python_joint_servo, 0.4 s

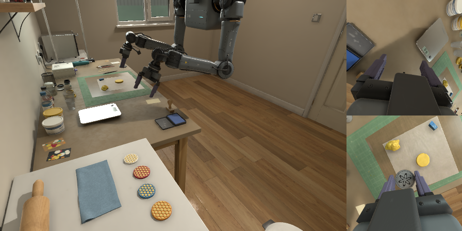R joints -1 2 13 113 -2 -90 8, 478 -363 171, 37 -13 -92, -32 -95 0, 54. L joints 3 10 -15 109 -32 -80 89, 503 145 155, 47 -5 -88, 55 -77 34, 94. Torso joints 590. Base. Camera 834 1089 572, -42 -76 -50, -88 48 1
right.servo_j([-0.026, 0.036, 0.229, 1.980, -0.040, -1.562, 0.140])
right.gripper.move(0.054)
left.servo_j([0.060, 0.172, -0.261, 1.899, -0.551, -1.401, 1.552])
left.gripper.move(0.094)
torso.move(0.590)
base.move(0.000, 0.000, 0.000)

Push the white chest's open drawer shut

right.servo_j([-0.027, 0.037, 0.225, 1.980, -0.038, -1.562, 0.144])
right.gripper.move(0.046)
left.servo_j([0.059, 0.171, -0.256, 1.900, -0.554, -1.401, 1.550])
base.move(0.000, -0.067, 0.000)
